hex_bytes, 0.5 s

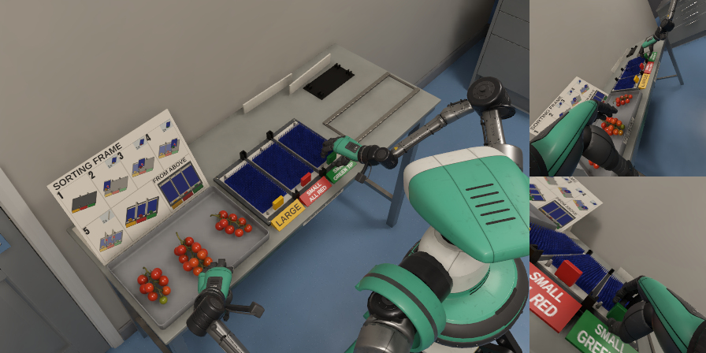R 158 1290 1112, -39 87 32, -69 -50 52, 28, tips 15 28 124, 21 70 125, 4 71 125, -13 71 122, -28 72 110. L -147 1123 551, 0 98 17, -2 17 -98, 96, tips 15 12 123, 21 -106 124, 4 -106 125, -13 -107 122, -28 -104 102. Base. Camera 2189, -4 78 63, 100 5 0

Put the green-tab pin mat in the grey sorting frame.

7E88CB6878008008009E07F27D8801800800800800800800800800800800800800800800800800800800000800800800800800800800800800800800800800800800800800800
